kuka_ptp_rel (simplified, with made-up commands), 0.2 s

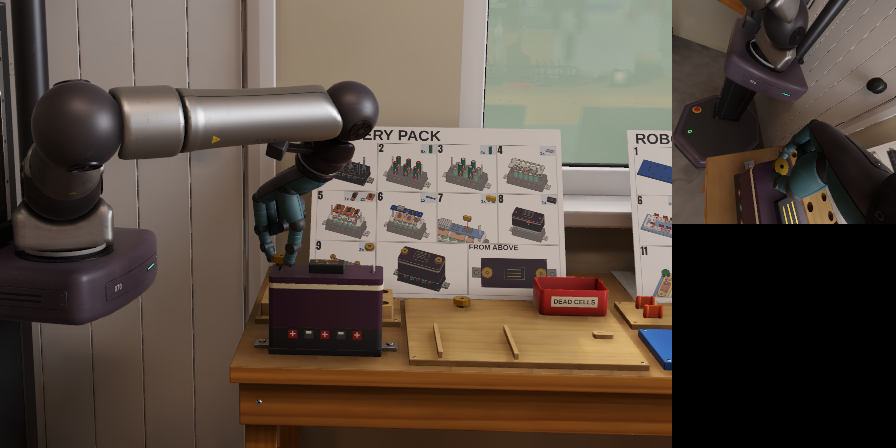R joints 60 70 94 101 -34 100 -104, 383 -5 125, 0 0 -100, -86 51 0, 11, tips 15 27 124, 15 61 126, 7 45 63, -11 43 56, -22 41 51. Torso joints 567. Base. Camera 734 -1326 475, -20 96 -22, 98 20 1

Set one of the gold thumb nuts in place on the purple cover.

PTP_REL {A1 0.78, A2 0.13, A3 -0.49, A4 0.54, A5 0.05, A6 -1.70, A7 1.37}
GRIP(0.0)
